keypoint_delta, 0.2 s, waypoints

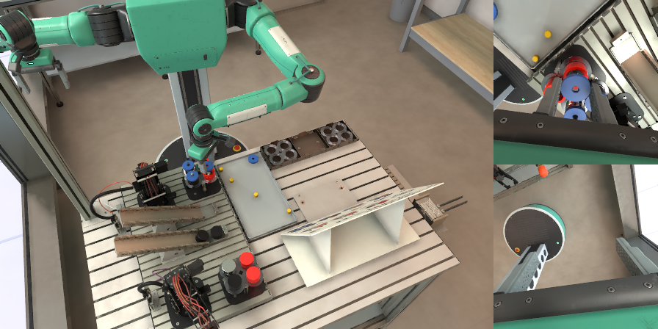R -644 757 922, -1 100 1, -98 -1 -21, 110. L -146 967 767, 0 100 0, -46 0 -89, 40. Base. Camera 1926, -1 78 62, 100 1 0

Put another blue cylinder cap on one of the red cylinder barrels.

R499500501503499498503501498 L500507500505500510494500488 B500500500
